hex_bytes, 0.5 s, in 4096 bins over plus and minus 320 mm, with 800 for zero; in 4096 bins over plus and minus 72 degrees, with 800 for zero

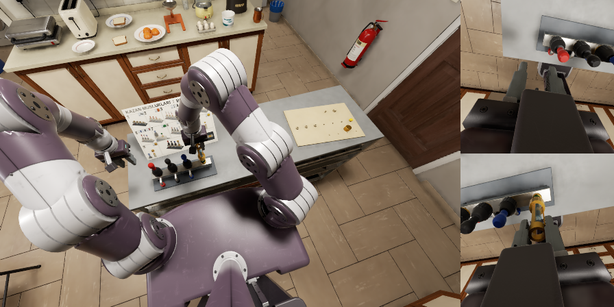R -140 664 377, 0 100 0, 96 0 28, 27. L -414 632 289, 0 100 0, 96 0 28, 33. Base. Camera 1713, 0 89 46, 100 0 0

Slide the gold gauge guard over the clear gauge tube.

7FF7FA855800800800C7D800800800800800800A4C800800800
